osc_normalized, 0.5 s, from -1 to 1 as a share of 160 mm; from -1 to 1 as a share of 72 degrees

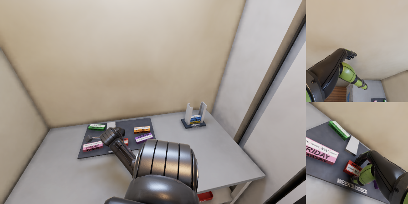R 347 -555 826, 3 -11 -99, 30 -95 12, 36, tips 15 19 124, 24 70 125, 6 70 125, -10 40 65, -21 39 59. L 434 44 1546, 43 -68 -59, -80 -59 10, 96, tips 15 12 123, 21 -106 124, 4 -106 125, -13 -107 122, -28 -104 102. Base. Head -79 33. Camera 39 -89 1447, 16 -82 -55, -98 -19 0

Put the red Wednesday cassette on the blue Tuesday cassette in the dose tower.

[-0.018, -0.028, 0.217, 0.001, 0.001, -0.077, 0.61, 0.013, 0.115, -0.058, -0.013, -0.069, -0.022, -0.004, -0.060, -0.024, 0.001, -0.001, -0.023, -0.002, 0.000, -0.019, 0.002, 0.000, -0.001, 0.000, 0.000, 0.000, -1.00, 0.000, 0.000, 0.000, 0.000, 0.000, 0.000, 0.000, 0.000, 0.000, 0.000, 0.000, 0.000, 0.000, 0.000, 0.000, 0.000, 0.000, 0.000, 0.000, 0.000]
